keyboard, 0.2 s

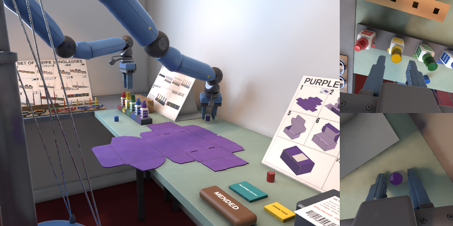R 182 341 1311, -3 91 42, 100 1 6, 38. L -224 220 1488, 0 100 0, 51 0 -86, 38. Base. Camera 366, 0 24 97, 100 1 0

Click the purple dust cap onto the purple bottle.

R> f1
